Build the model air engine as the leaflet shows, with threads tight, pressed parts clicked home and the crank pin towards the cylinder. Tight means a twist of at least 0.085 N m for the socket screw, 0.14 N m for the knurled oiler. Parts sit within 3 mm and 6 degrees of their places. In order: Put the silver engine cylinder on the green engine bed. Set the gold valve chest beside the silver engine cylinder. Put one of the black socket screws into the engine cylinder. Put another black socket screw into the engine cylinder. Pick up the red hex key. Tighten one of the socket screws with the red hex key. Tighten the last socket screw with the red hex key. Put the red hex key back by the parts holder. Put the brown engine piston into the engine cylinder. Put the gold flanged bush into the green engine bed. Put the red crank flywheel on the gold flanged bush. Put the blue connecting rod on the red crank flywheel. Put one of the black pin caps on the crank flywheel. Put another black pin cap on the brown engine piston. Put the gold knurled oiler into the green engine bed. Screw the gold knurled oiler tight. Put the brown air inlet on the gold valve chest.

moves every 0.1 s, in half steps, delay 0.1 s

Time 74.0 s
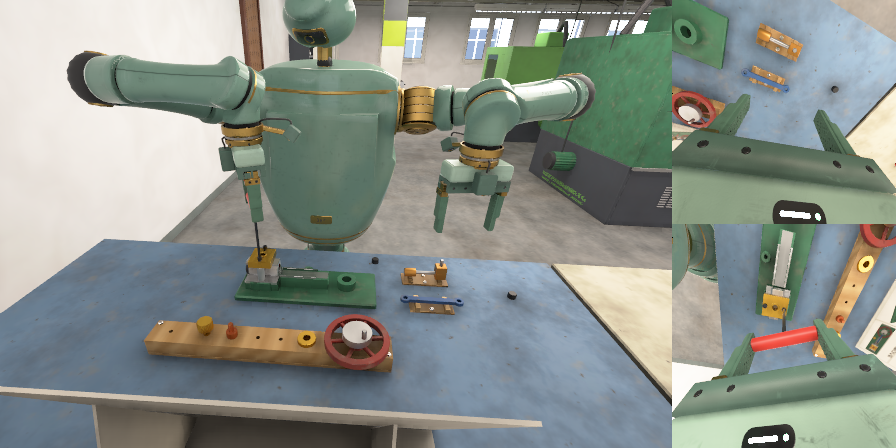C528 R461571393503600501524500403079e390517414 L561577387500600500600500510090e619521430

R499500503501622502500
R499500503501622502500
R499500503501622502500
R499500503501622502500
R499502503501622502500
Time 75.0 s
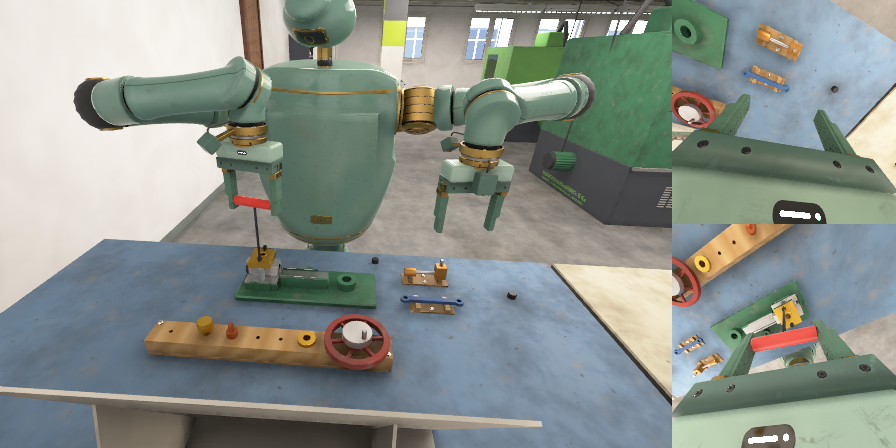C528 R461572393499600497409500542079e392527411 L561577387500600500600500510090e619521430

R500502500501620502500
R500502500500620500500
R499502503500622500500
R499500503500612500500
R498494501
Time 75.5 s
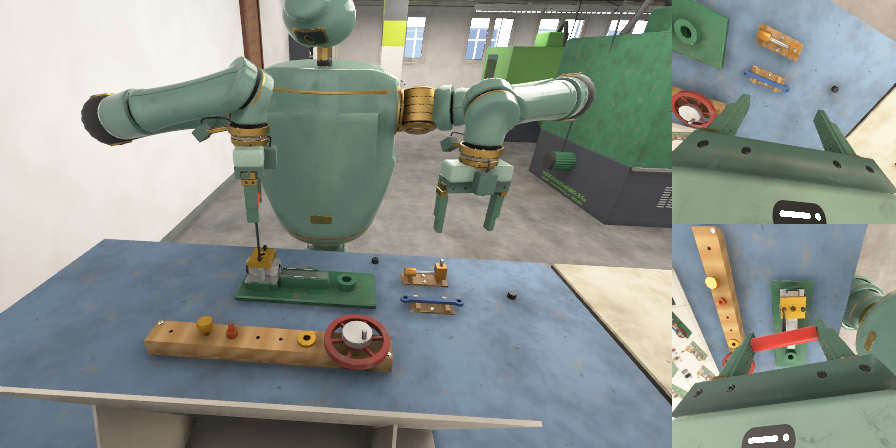C528 R461572393497600500498500600079e394534409 L561577387500600500600500510090e619521430

R498488501502500499500
R499488503502440499500
R499494503500402500500
R500500500500384500500
R499500498500382500500
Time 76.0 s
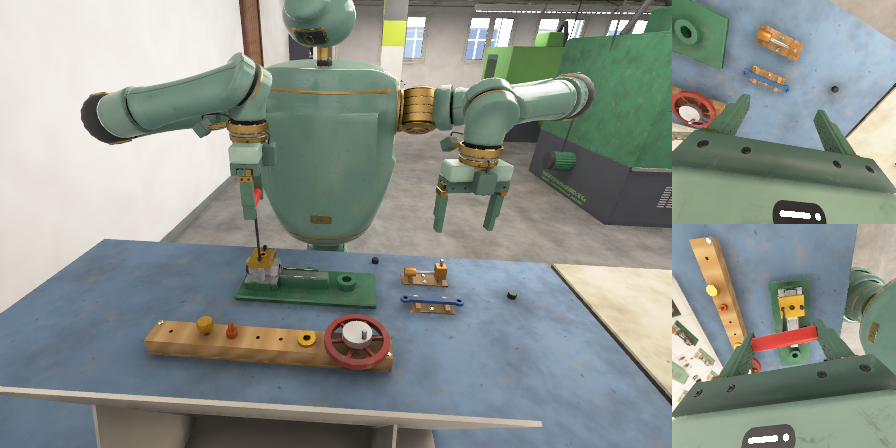C528 R461570393497600500485499599079e394532409 L561577387500600500600500510090e619521430

R500498500500382500500e492478506
R500498500499382498500
R500498500499382498500
R501498502500384500500
R503498501500382500500
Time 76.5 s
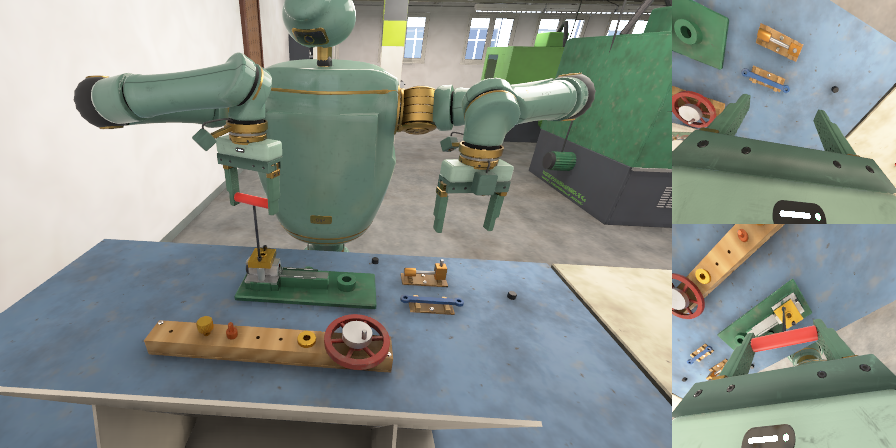C528 R461570393499600498406500533079e392525411 L561577387500600500600500510090e619521430

R503498501499382498500
R498498501499382498500
R496498502500382500500
R498498501500382500500
R500498500500384500500
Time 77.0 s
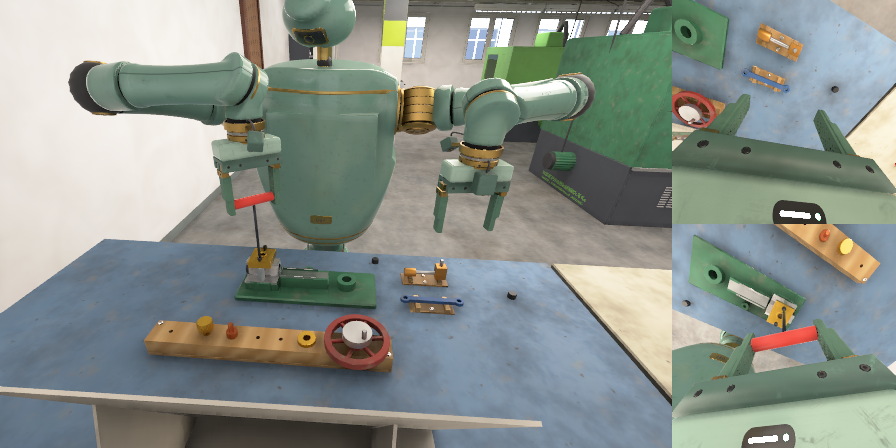C528 R461570393502600498427500432079e391519413 L561577387500600500600500510090e619521430

R500498500500384500500
R501498502500382500500
R501500502500382500500
R501498502500382500500
R501498502500382500500
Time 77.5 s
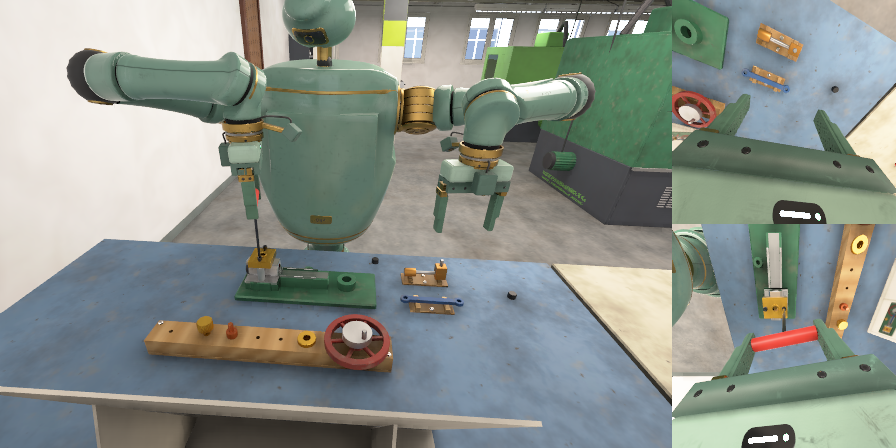C528 R461570393502600500525500403079e391515415 L561577387500600500600500510090e619521430

R500498500500382500500
R498500501500382500500
R497498504500382500500
R499500503500382500500
R500500500500388500500
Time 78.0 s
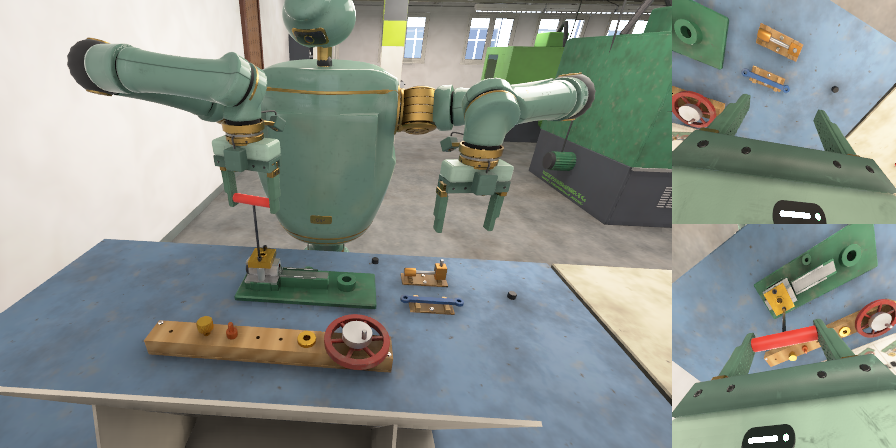C528 R460570393501600502597500477079e392511415 L561577387500600500600500510090e619521430

R500502500500424500500
R500504500500464500500
R498506501500488500500
R498506501
R498504501
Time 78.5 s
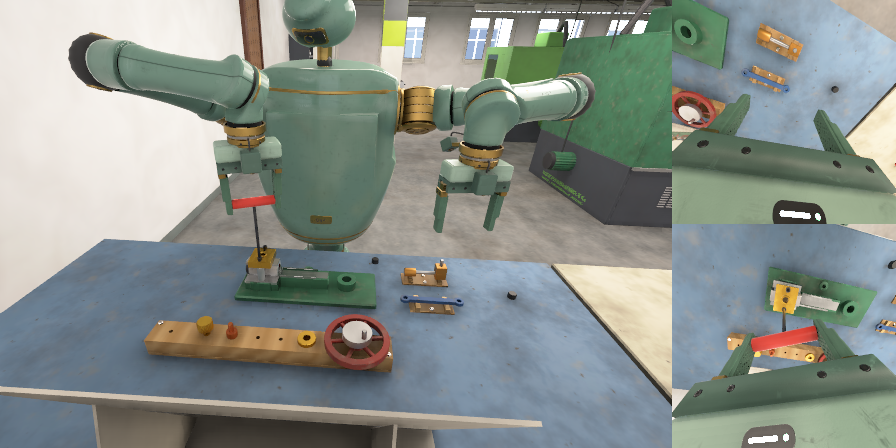C528 R461571392500600503594499535079e393509415 L561577387500600500600500510090e619521430

R500502500501500502500
hold
hold
hold
R499502503500550500500
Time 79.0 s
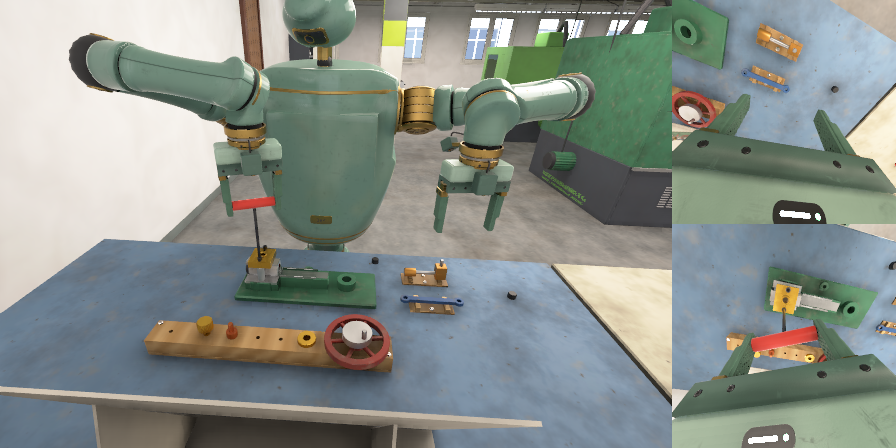C528 R461572392499600503594499535079e393509415 L561577387500600500600500510090e619521430

R499502503498598501500
R498502501500620500500
R497502499500622500500
R497502499501622502500e491526495
R497504499501622502500
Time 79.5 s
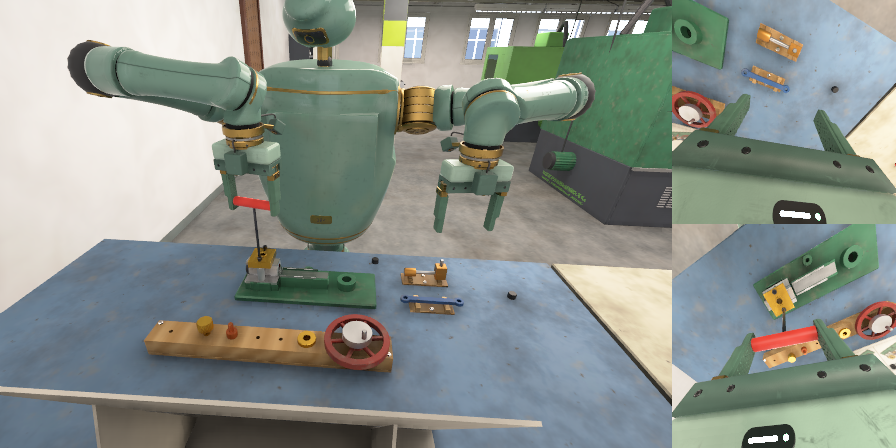C528 R461572393502600502591499458079e391512415 L561577387500600500600500510090e619521430

R496504502501624502500
R496504502500624500500
R499504503501622502500
R499504503501622502500
R501502502501622502500
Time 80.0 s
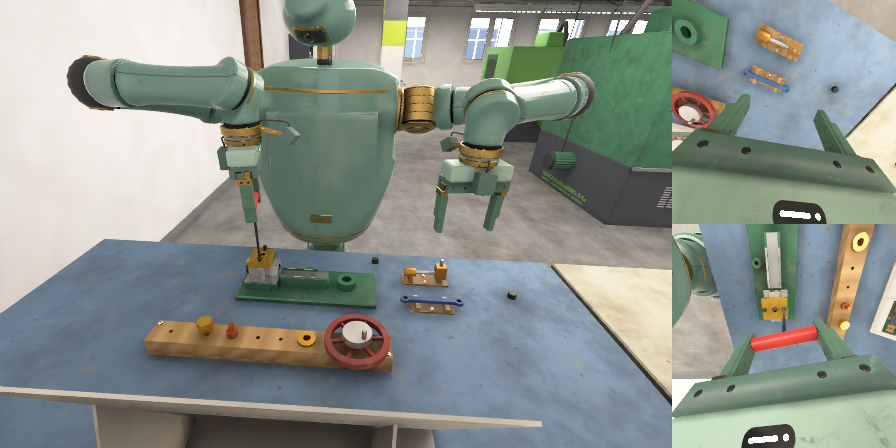C528 R460572393503600500502500400079e390518414 L561577387500600500600500510090e619521430

R501502502500622500500
R501502502500622500500
R501502502500624500500
R501502502500624500500
R501502502500622500500
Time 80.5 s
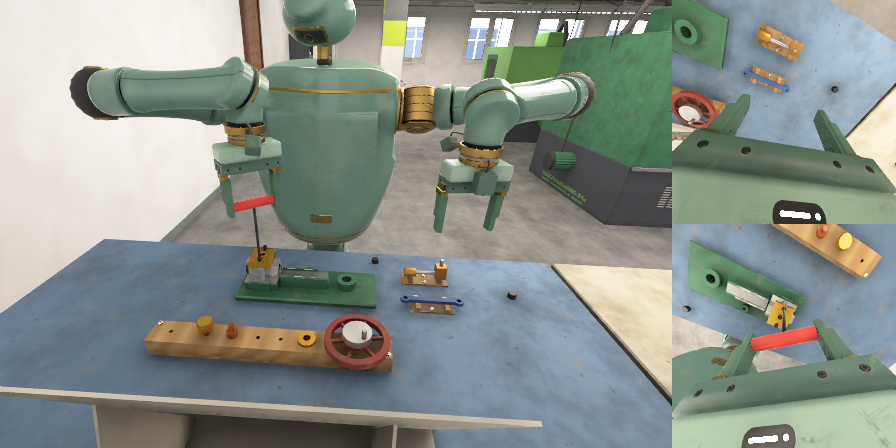C528 R461572393501600497411499454079e391523413 L561577387500600500600500510090e619521430

R499502503500622500500
R499502503500622500500
R499504503500624500500
R499504503500624500500
R500502500502622499500
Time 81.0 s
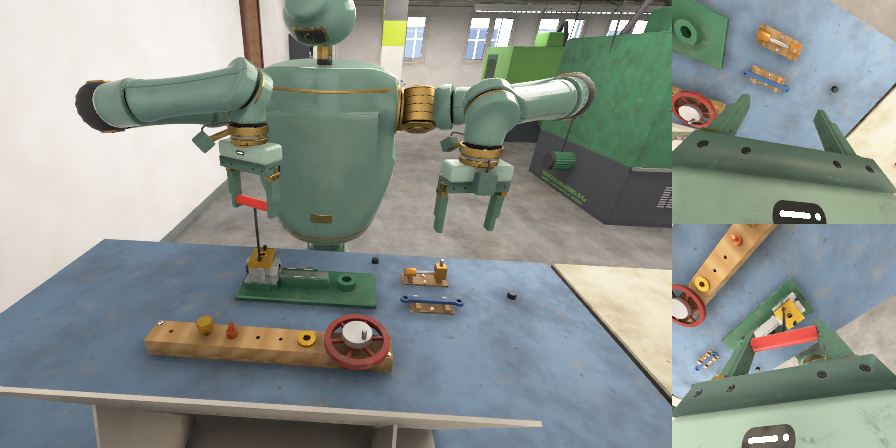C528 R461572393498600497420500560079e392528411 L561577387500600500600500510090e619521430

R500502500502622499500
R500502500500624500500
R501500502500614500500
R499494503
R499488503502500499500
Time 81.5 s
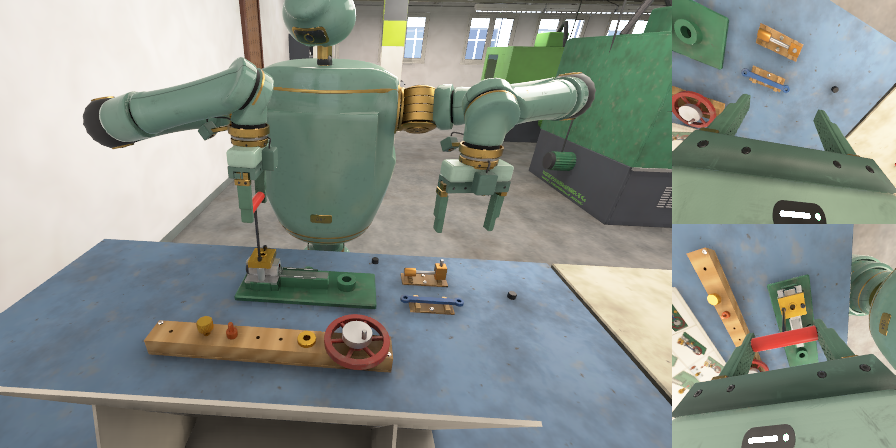C528 R461572393497600500517500599079e395535409 L561577387500600500600500510090e619521430

R499488503502440499500e500484500
R500494500500402500500
R499500498500384500500
R499498498500382500500
R498498501500382500500
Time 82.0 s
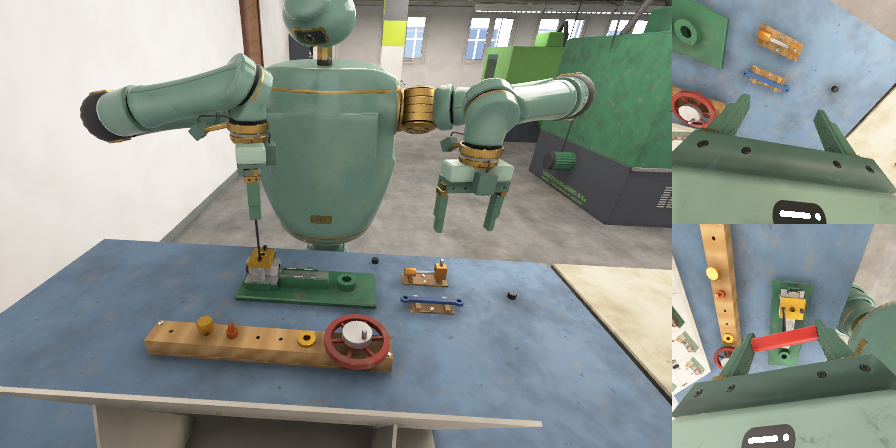C528 R461570393497600500464499593079e394531410 L561577387500600500600500510090e619521430

R501498502499382498500
R500500500499382498500
R500500500500384500500
R500498500500384500500
R501496502500382500500
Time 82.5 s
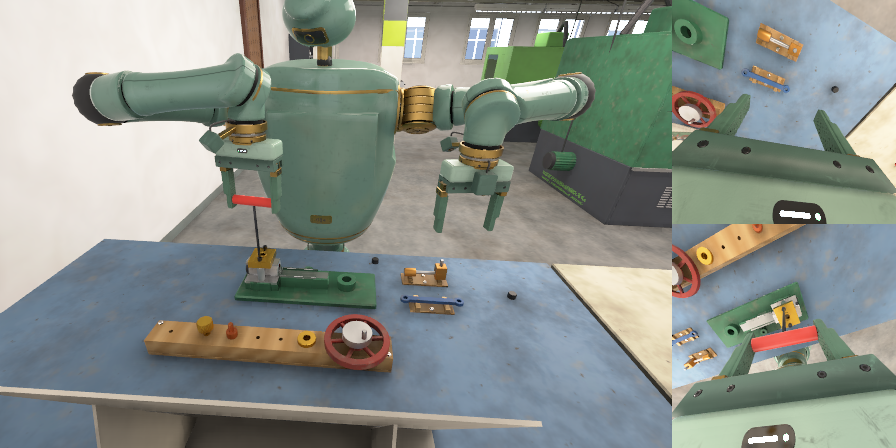C528 R461571393499600498401499512079e392524412 L561577387500600500600500510090e619521430

R501496502500382500500
R499498503500382500500e492492506
R498498501499382498500
R500498500499382498500
R500498500500382500500
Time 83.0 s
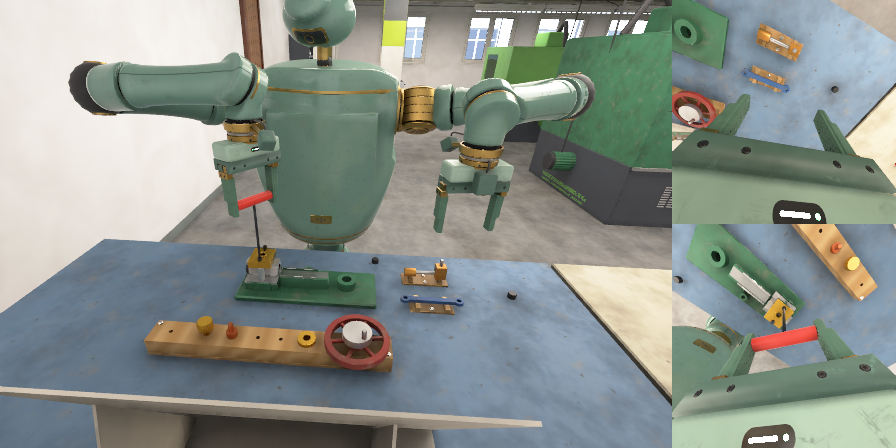C528 R461570393502600498443500418079e390520413 L561577387500600500600500510090e619521430

R501500502500382500500
R501500502500382500500
R499498503500382500500
R499498503500382500500
R501500502500382500500
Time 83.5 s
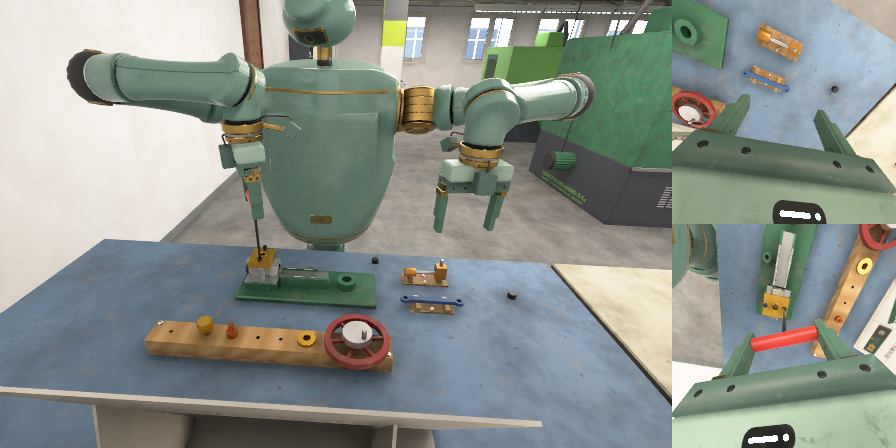C528 R461570393503600501546499411079e390515415 L561577387500600500600500510090e619521430

R500498500500382500500
R500498500500382500500
R499498503500382500500
R499500503498390501500
R499500503498424501500
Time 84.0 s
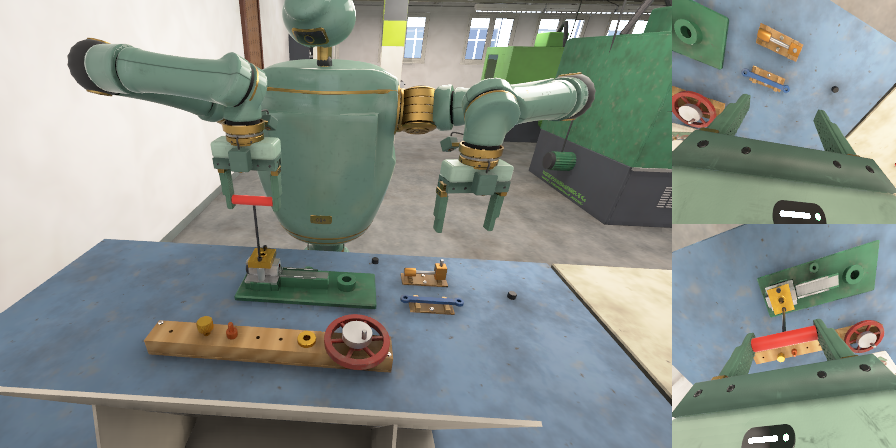C528 R461570393501600503600499499079e392511415 L561577387500600500600500510090e619521430

R499504503500464500500
R498508501500488500500
R498510501
R498508501
hold
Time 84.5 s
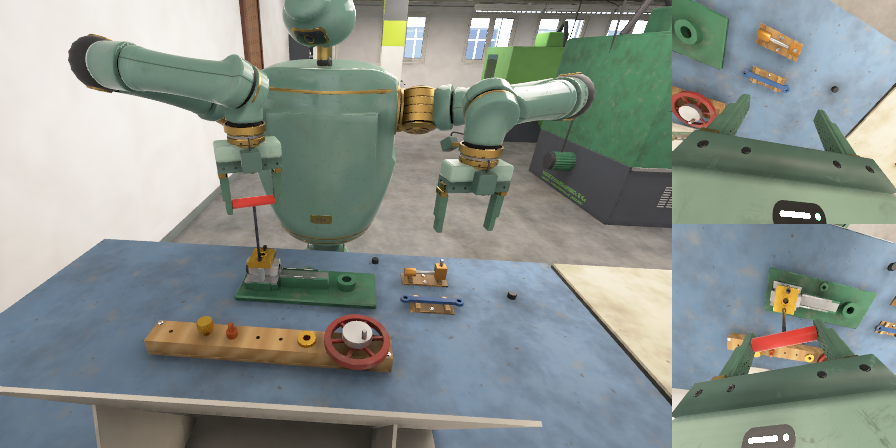C528 R461571393500600502594499535079e392510415 L561577387500600500600500510090e619521430

hold
R499504498
R498500496
R500502496
R501508497
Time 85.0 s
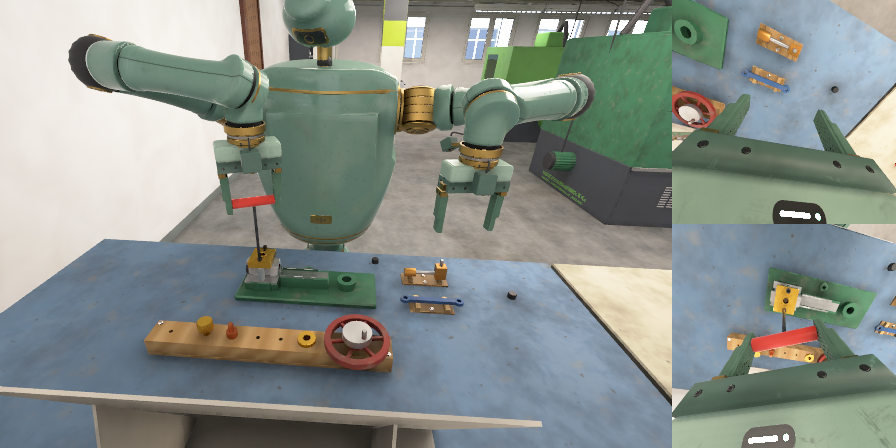C528 R460571393500600503594499535079e393510415 L561577387500600500600500510090e619521430

hold
R500508500500500500500
hold
hold
hold
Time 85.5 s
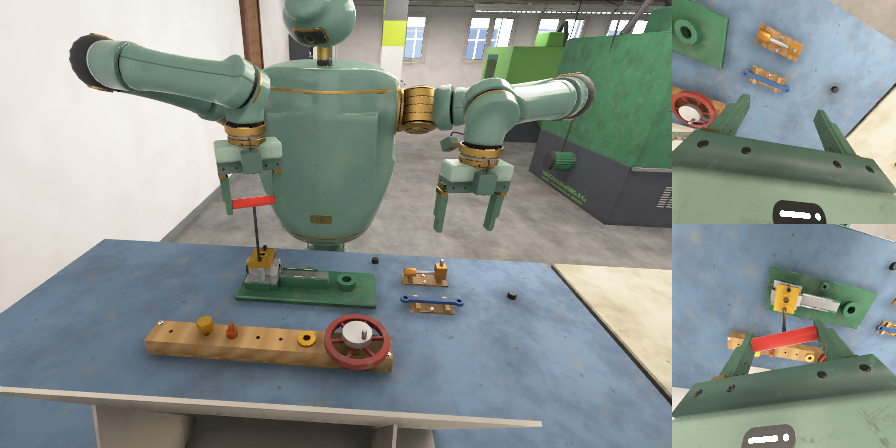C528 R461571392499600503594500535079e393509415 L561577387500600500600500510090e619521430

R498502501
R499496503
R503486501
R507478501
R509488500
R509502500
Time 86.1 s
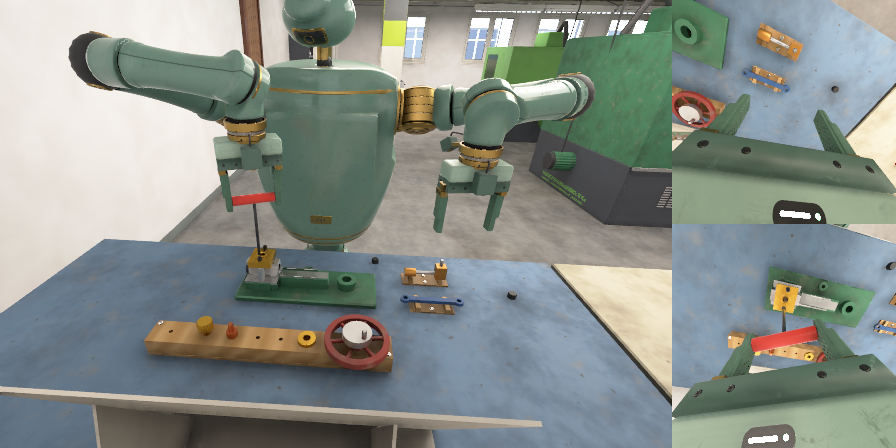C528 R461569393499600503594500535079e394508415 L561577387500600500600500510090e619521430

R506510499
R503508501
R501504502
hold
hold
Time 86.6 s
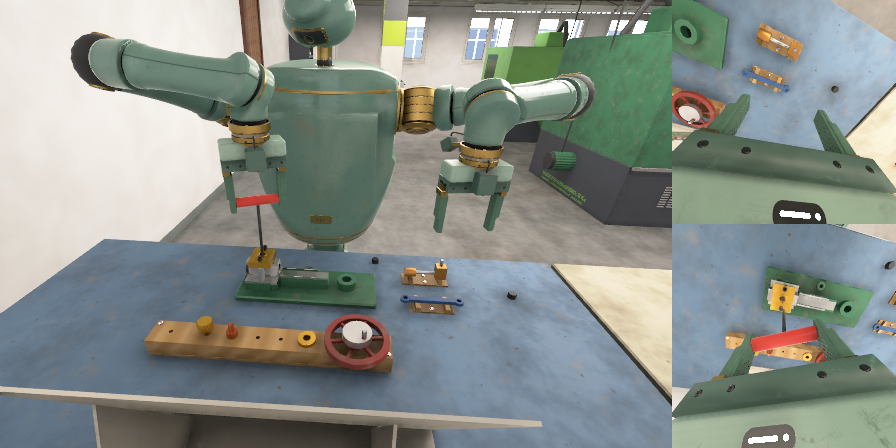C528 R463570392499600503594500535079e395509414 L561577387500600500600500510090e619521430

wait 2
R494500501499500498500
R487502502
R488504503499500498500
R495506503
R499506503
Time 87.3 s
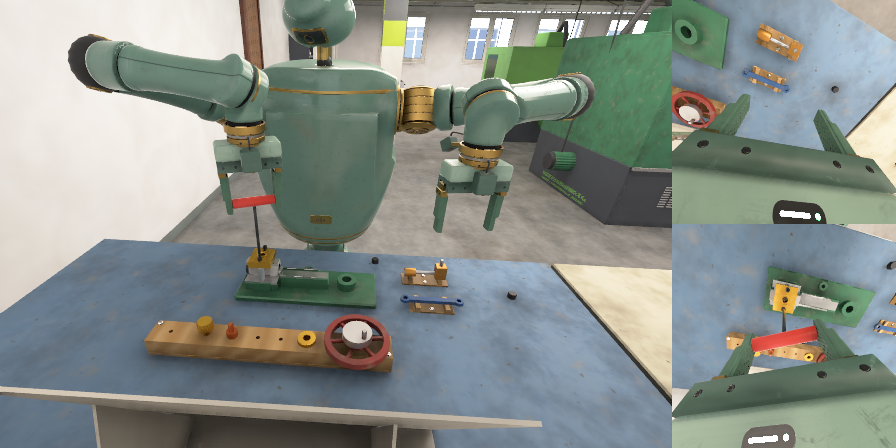C528 R461571393500600502594499535079e393510415 L561577387500600500600500510090e619521430

R501508502
hold
hold
hold
R498502501500548500500
R498502501500598500500
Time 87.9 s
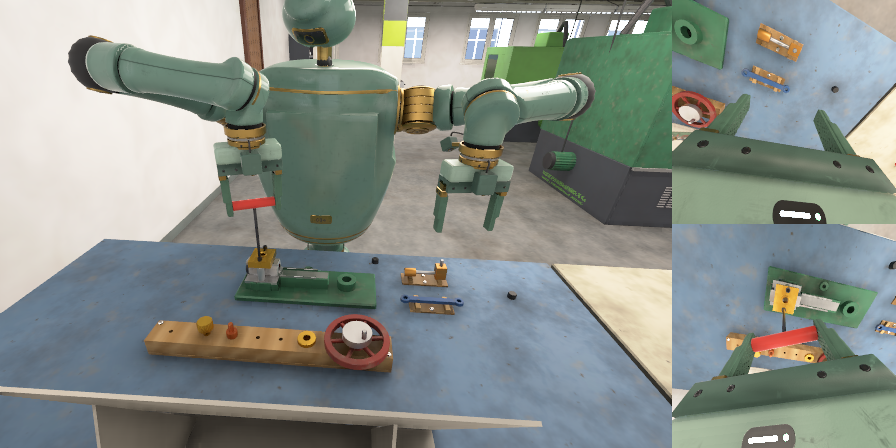C528 R461572393500600502594499535079e392510415 L561577387500600500600500510090e619521430

R497502499500620500500
R497502499500622500500
R497502499500624500500
R497502499500624500500
R497502499501622502500
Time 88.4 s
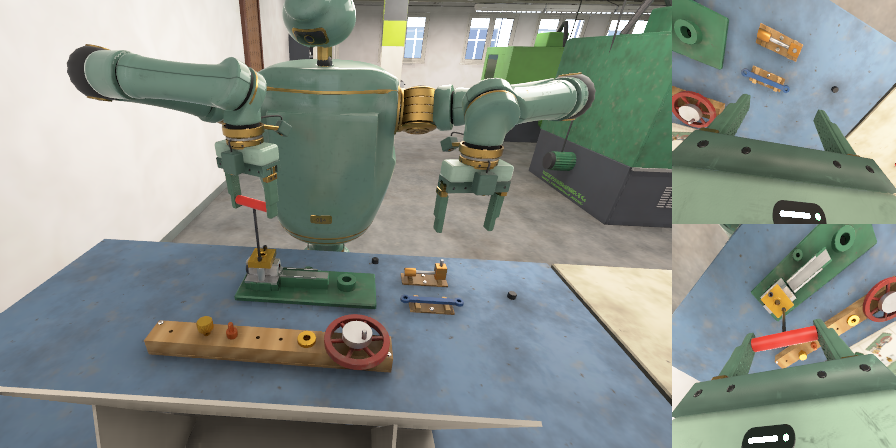C528 R461572393503600501579499439079e391514415 L561577387500600500600500510090e619521430

R496502500501622502500
R498500501501624502500
R498500501501624502500
R499500503501622502500
R499500503501622502500e503524492
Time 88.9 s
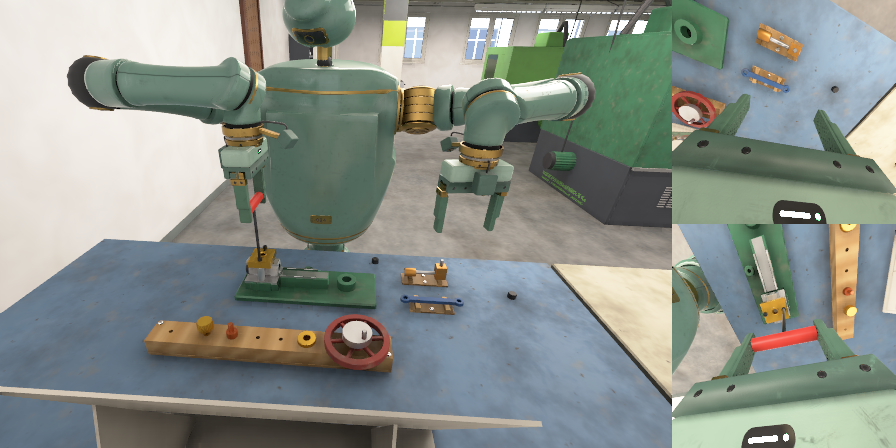C528 R461572393502600499479500402079e390518414 L561577387500600500600500510090e619521430

R499502503501622502500
R499502503501622502500
R499502503501622502500
R499502503500622500500
R498504501500622500500
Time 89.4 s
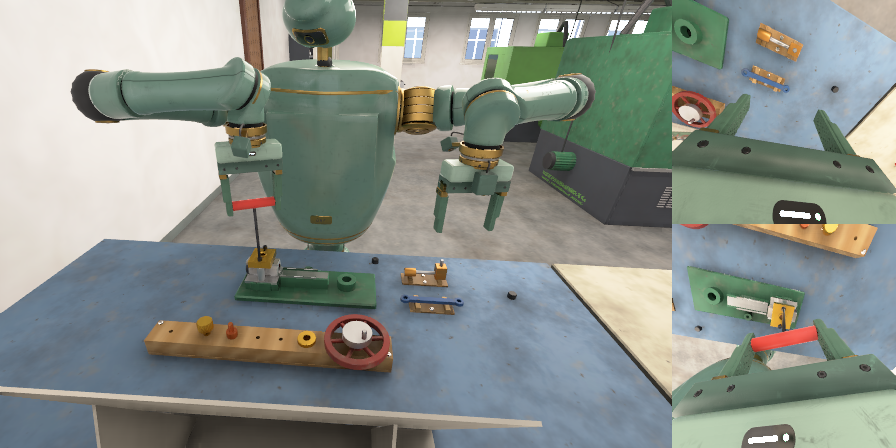C528 R461572393500600498403499476079e391524412 L561577387500600500600500510090e619521430

R498504501503622501500
R501504502503622501500
R501502502501620502500
R501502502500620500500
R499502503502622499500e506540495
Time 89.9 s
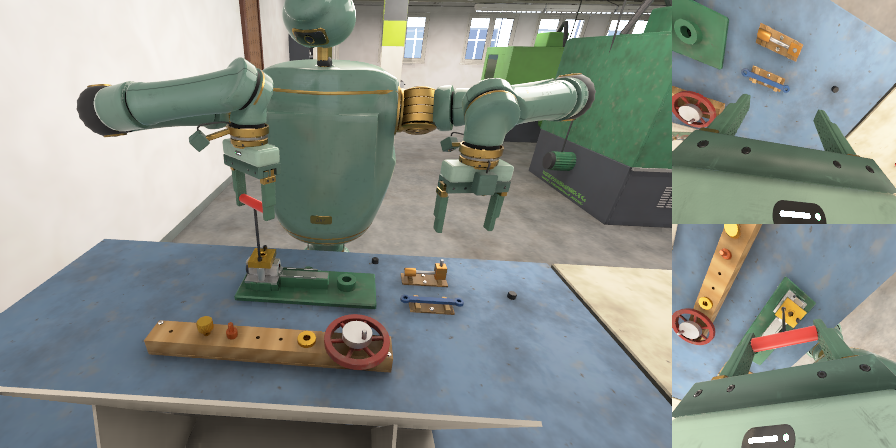C528 R461572393498600499435499576079e393530410 L561577387500600500600500510090e619521430

R498502501502622499500
R500502500502612499500
R500494500
R500488500502500499500
R498488501502440499500
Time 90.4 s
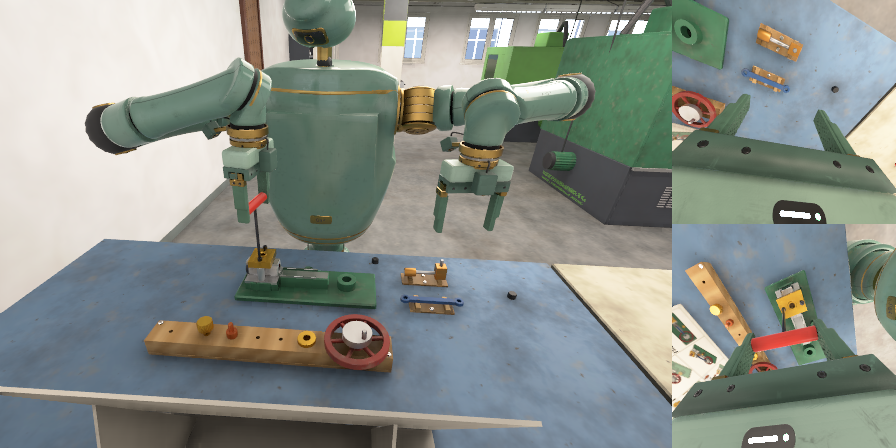C528 R461572392498600501524499597079e395537409 L561577387500600500600500510090e619521430

R498496501500402500500
R498498501497386499500
R498498501499384498500
R501498502500382500500
R500498500500382500500
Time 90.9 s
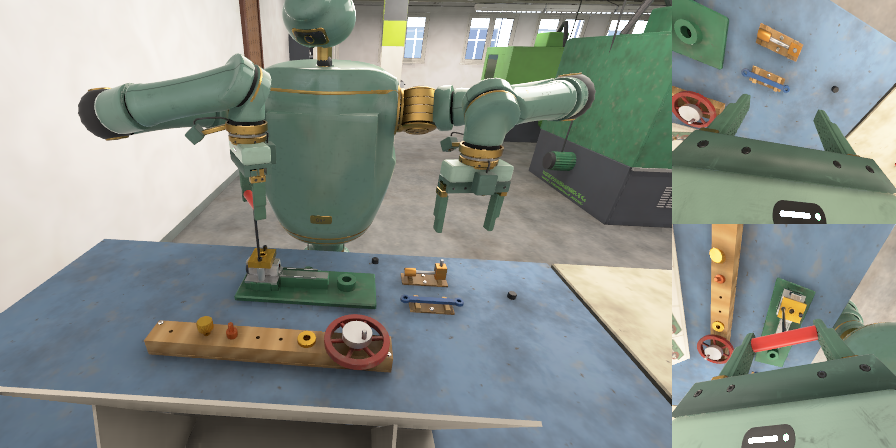C528 R461571393498600500445499584079e393530410 L561577387500600500600500510090e619521430

R500498500500382500500
R498498501500382500500e496480506
R498498501499382498500
R498498501499382498500
R498500501500382500500
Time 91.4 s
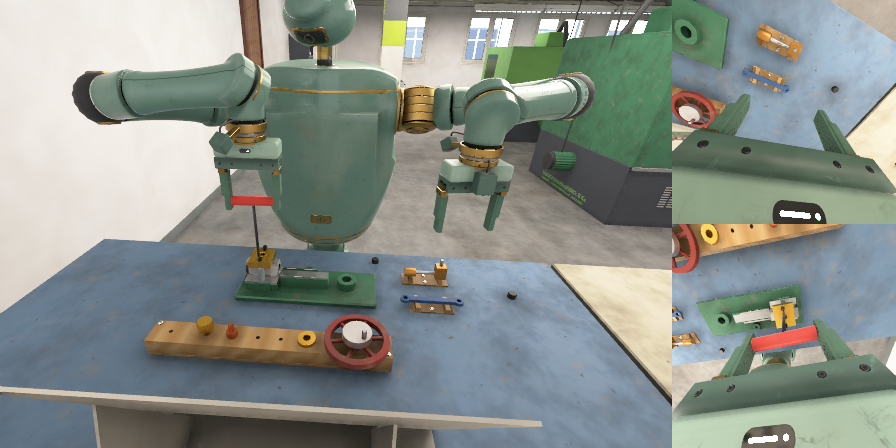C528 R461570393499600498400499490079e391523412 L561577387500600500600500510090e619521430

R501498502500384500500
R503498501500384500500
R501498502500382500500
R501498502500382500500
R501498502499382498500
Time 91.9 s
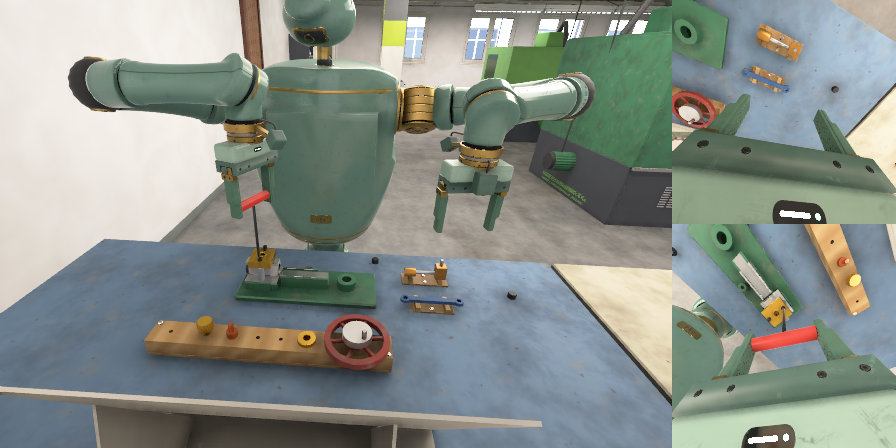C528 R461570393501600499462499408079e391518414 L561577387500600500600500510090e619521430

R501498502500382500500
R501498502500382500500
R501500502500382500500
R500500500500382500500
R498500501500382500500
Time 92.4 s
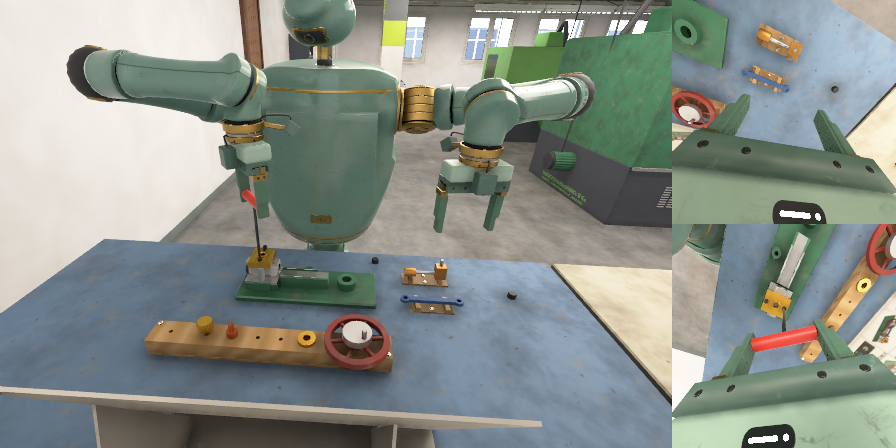C528 R461570393502600500564499423079e391514415 L561577387500600500600500510090e619521430

R500500500500382500500
R499498503500382500500
R498498501500388500500
R498500501500424500500
R500504500500464500500
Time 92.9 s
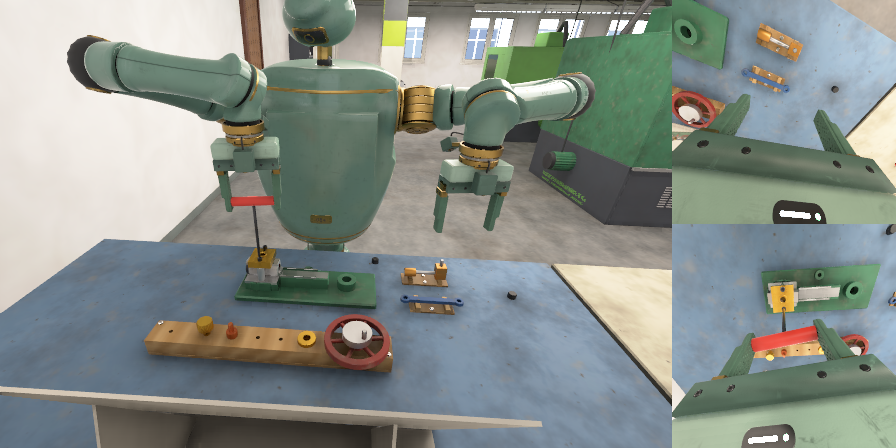C528 R460571393501600502598499519079e392510416 L561577387500600500600500510090e619521430

R501506502500488500500
R501508502
R499506503
hold
hold
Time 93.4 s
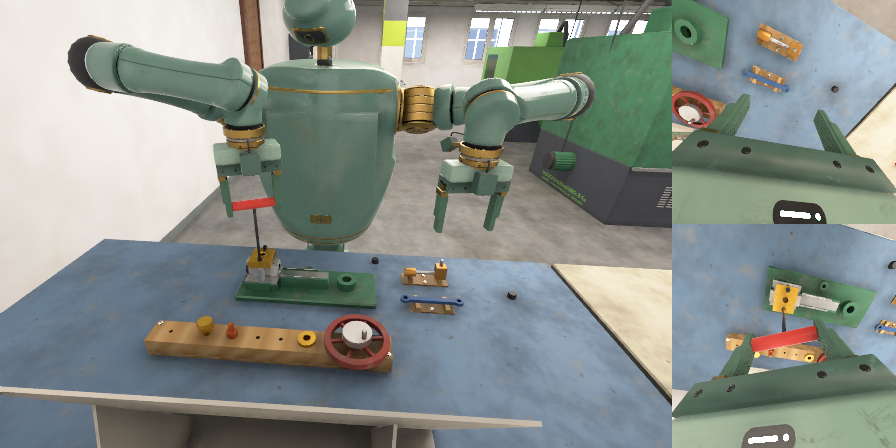C528 R461572393501600502594499535079e392510415 L561577387500600500600500510090e619521430

R500502500501546502500
R500504500501594502500
R498504501501614502500
R498504501500616500500e490522498
R497504499500616500500
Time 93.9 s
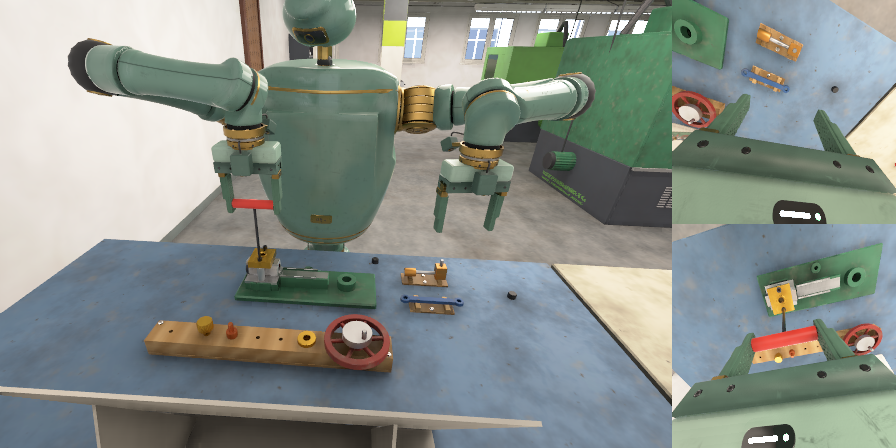C528 R461572393501600501598499482079e391512415 L561577387500600500600500510090e619521430

R497504499500616500500
R497504499501618502500
R496504502501618502500
R496504502501616502500
R496504502501616502500
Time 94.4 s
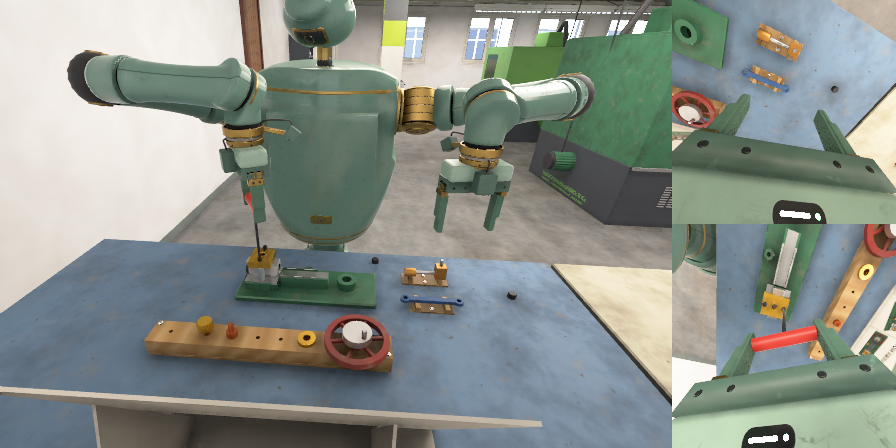C528 R461572393502600500533499406079e390516414 L561577387500600500600500510090e619521430

R497504504501618502500
R499504503501618502500
R499504503501616502500e505524491
R499504503503616501500
R499504503502616499500
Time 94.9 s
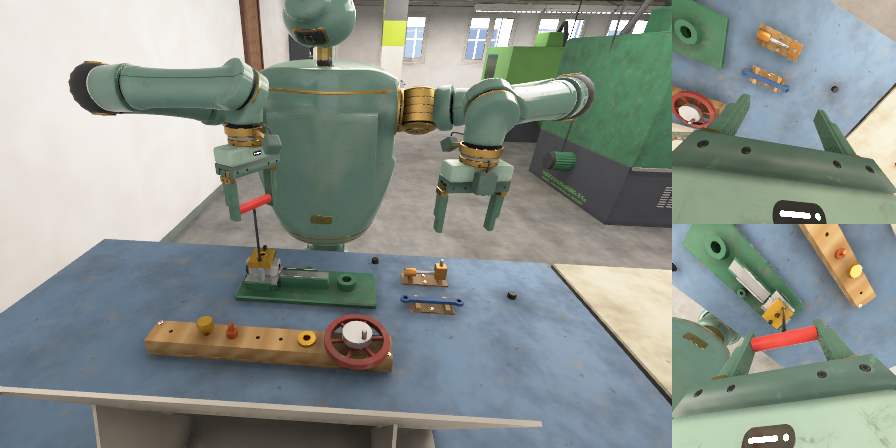C528 R461572393501600498434499425079e391521413 L561577387500600500600500510090e619521430

R499504503500618500500
R499504503500618500500
R498504501503616501500
R497504499503616501500
R500504500503618501500
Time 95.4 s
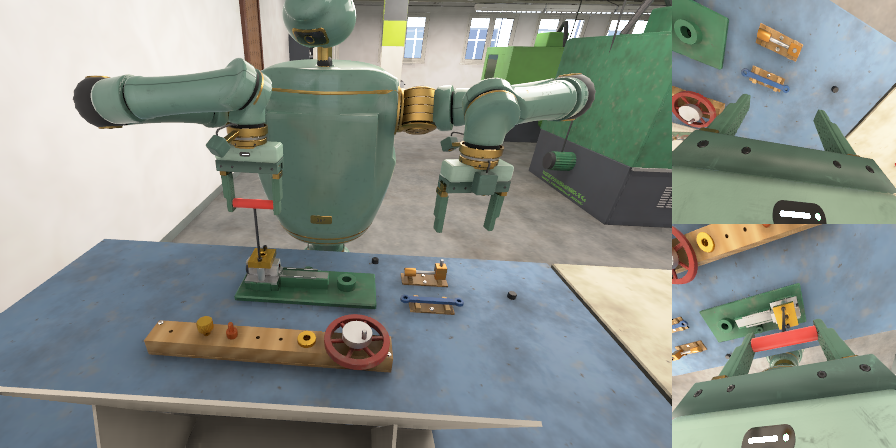C528 R461572393499600498402500521079e392526411 L561577387500600500600500510090e619521430

R500504500501618502500e509534491
R501504502501612502500
R500504500500594500500
R500504500500574500500
R500504500502562499500
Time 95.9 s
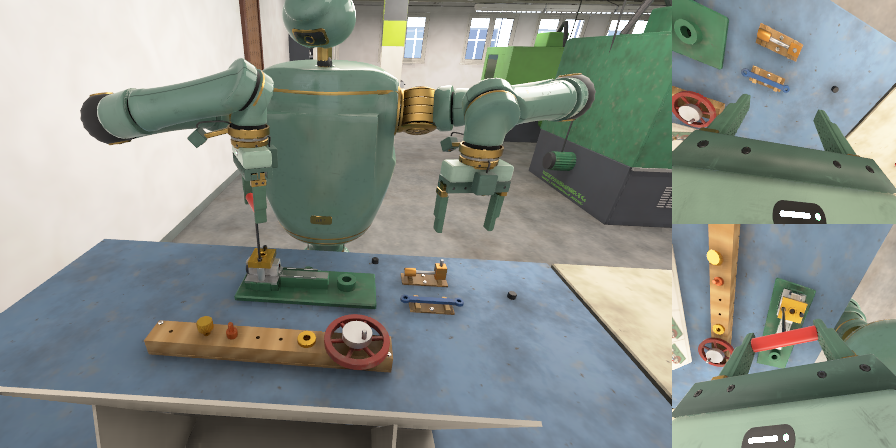C528 R461572393498600500464499593079e394533409 L561577387500600500600500510090e619521430

R500504500500560500500
R498504501500560500500
R498504501500558500500
R500504500500546500500e498508501
R500504500500532500500
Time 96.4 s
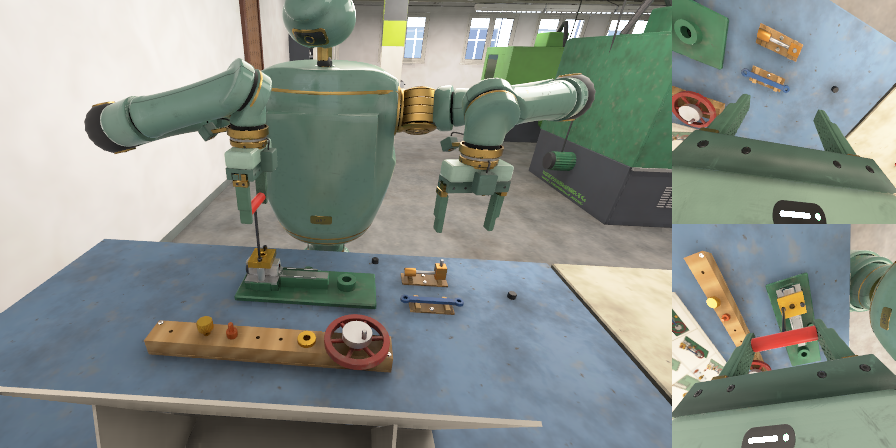C528 R461572392498600501517499599079e395537409 L561577387500600500600500510090e619522430

R500500500500500500500
hold
hold
hold
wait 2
R498496501500492500500
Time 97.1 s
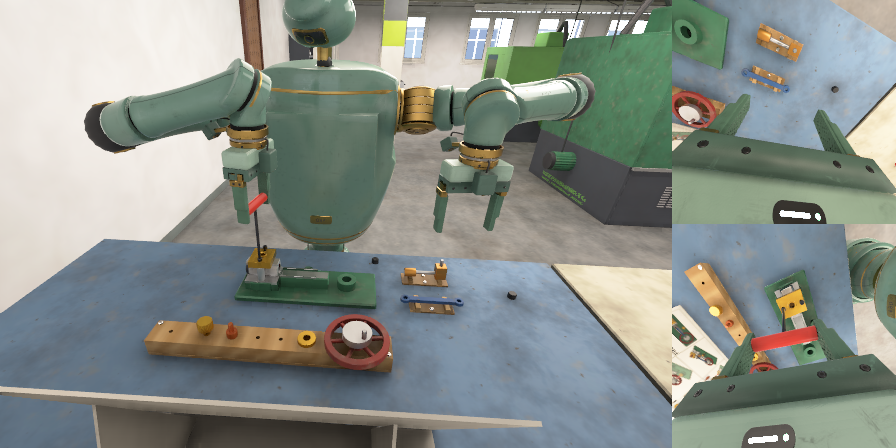C528 R461572392498600501524499597079e395536409 L561577387500600500600500510090e619521430

R498492501500484500500
R499488503500486500500
R501484502500490500500
R501478502500482500500
R502474504500466500500
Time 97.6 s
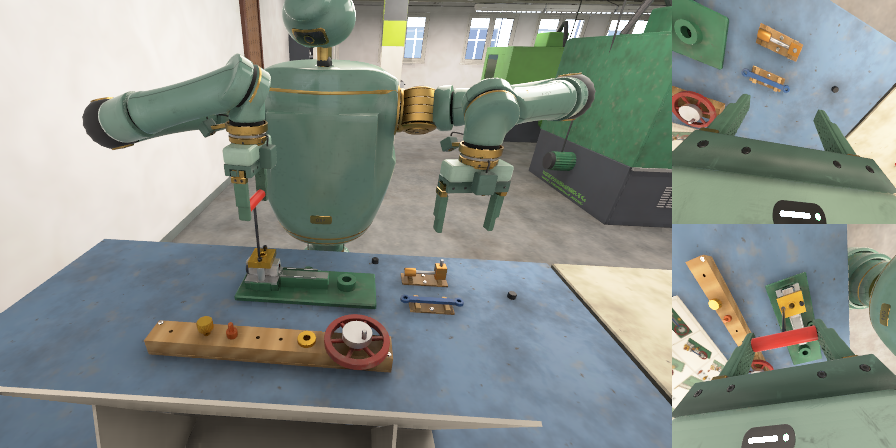C528 R461570392498600501514499599079e394534409 L561577387500600500600500510090e619521430

R501480506500438500500
R502490508502414499500
R501496506503402496500
R501496506503398496500e495484504
R502496508501396497500
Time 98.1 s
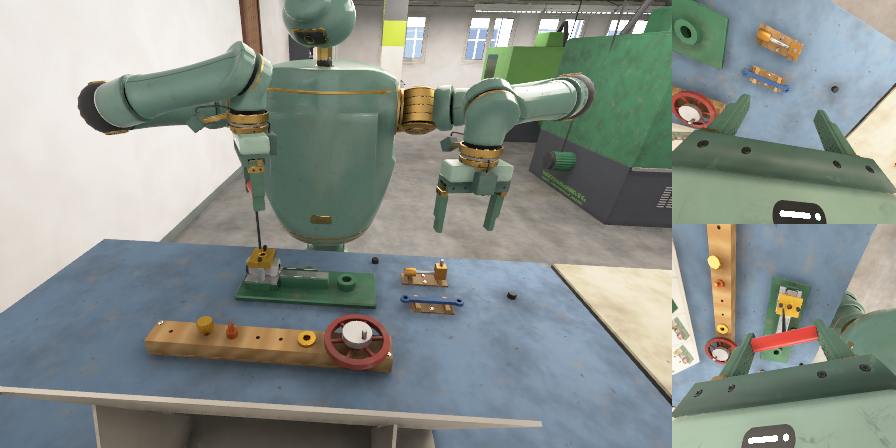C528 R462566394498600501455498589079e394527410 L561577387500600500600500510090e619521430

R502496508501394497500
R502496510501394497500
R502498510501396497500
R502498510501396497500
R502498508501394497500
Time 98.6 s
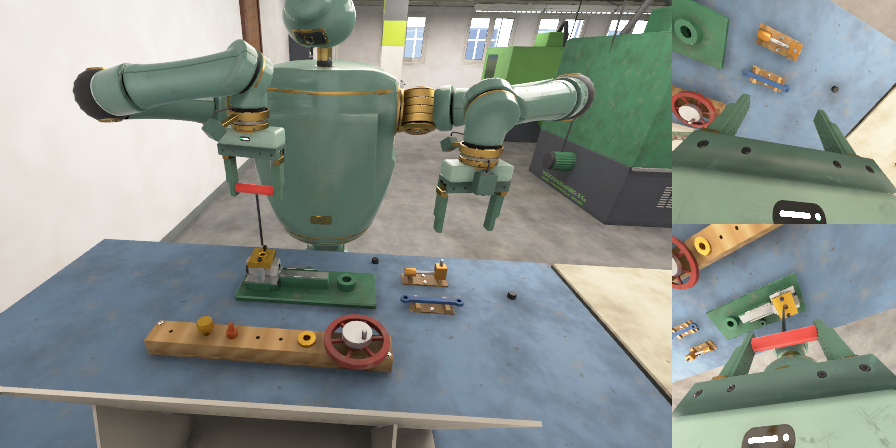C528 R462566396499600501401499514079e393522411 L561577387500600500600500510090e619521430

R502498508501394497500
R502498508501396497500
R501500506501396497500
R501500506501394497500
R499500507501394497500
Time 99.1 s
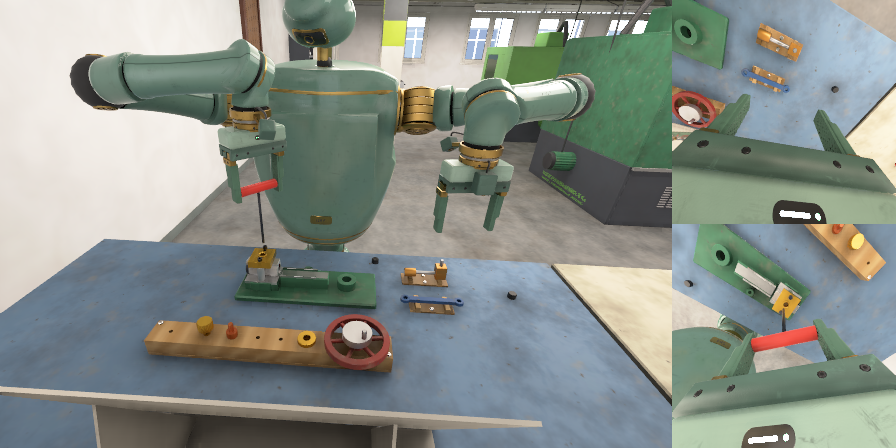C528 R462566398500600502433501426079e392517413 L561577387500600500600500510090e619522430

R502498508501394497500
R502498510499394498500
R505498511499394498500
R504498509501396497500
R503498507501396497500
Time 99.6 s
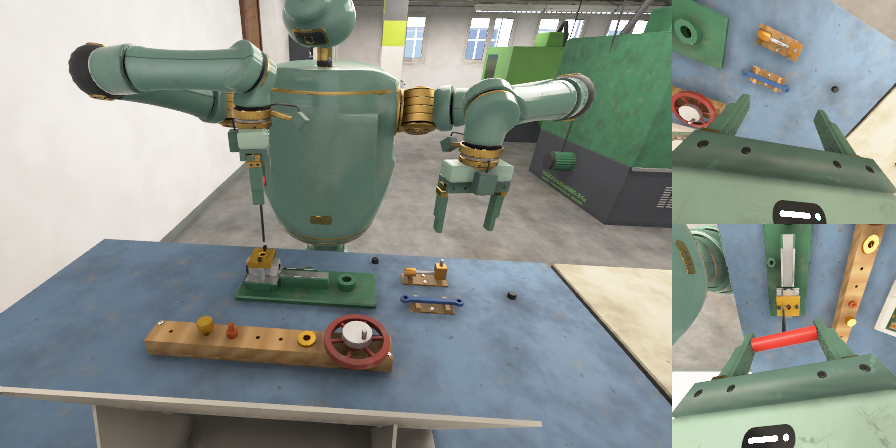C528 R463566400500600501523502403079e392513414 L561577387500600500600500510090e619522430

R501498506501394497500
R502498508501394497500
R502498508501394497500
R502498508499396498500
R502500508499402498500
